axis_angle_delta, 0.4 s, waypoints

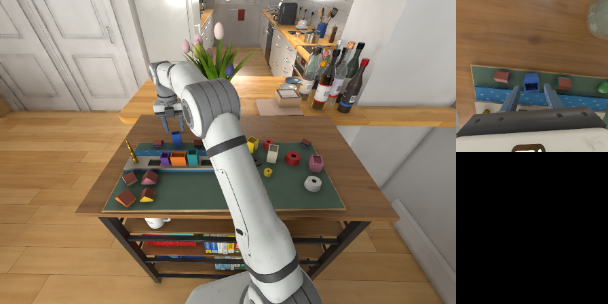R 691 170 98, 0 0 -100, -7 -100 0, 50. Base. Head -15 42. Camera 5 128 553, 72 -19 -67, -26 -97 0

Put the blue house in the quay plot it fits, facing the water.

position: 0.0 0.0 -3.0; rotation: 0.14 -0.63 0.77 0.1
base: 0.0 0.0 0.0
